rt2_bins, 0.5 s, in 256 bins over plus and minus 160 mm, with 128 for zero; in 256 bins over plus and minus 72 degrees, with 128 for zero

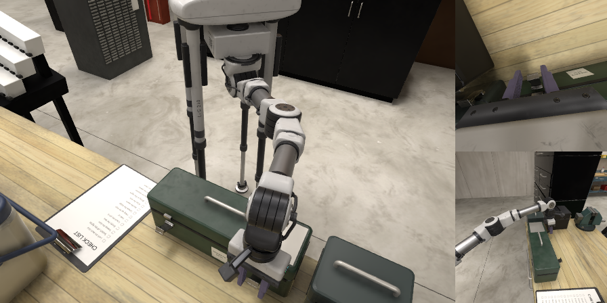R 933 -184 92, 10 -11 -99, -74 -67 0, 38. Camera 1175 -299 703, -72 19 -67, 25 97 0

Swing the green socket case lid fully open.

0 106 130 196 128 112 94 167
